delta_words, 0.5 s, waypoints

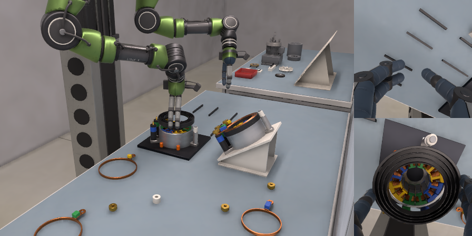R -1 459 1122, 0 100 0, -12 0 -99, 124, tips 0 -65 145, 12 76 145, -12 76 145. L 215 414 1383, 0 100 0, -3 0 -100, 26, tips 0 22 146, 12 -21 147, -12 -21 147. Base. Camera 1365, 0 38 92, 100 0 0

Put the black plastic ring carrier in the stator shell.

R left 1 down 15 ccw 1 close 15t500526503i500482506m500481506 L right 0 close 1t500500500i500500500m500500501 B500500500
